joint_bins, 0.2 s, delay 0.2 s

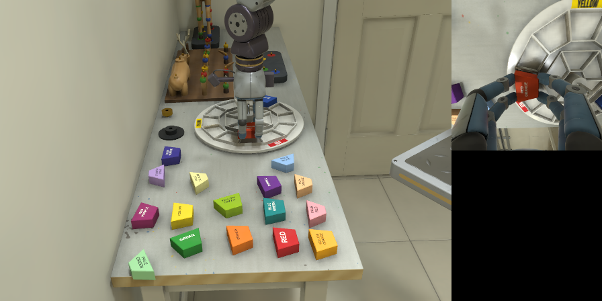R joints -18 51 107 0 21 52, 728 161 49, 1 0 -100, 83 -56 1, 33, tips 18 -24 146, 18 25 146, -18 24 146, -18 -23 146. Torso joints 520. Base. Camera 14 685 550, 71 -45 -54, -56 -83 -5

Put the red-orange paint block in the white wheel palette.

128 128 128 128 128 128 36 128 128 128 128 128 128 128 128 128 128 128 128 128 128 128 128
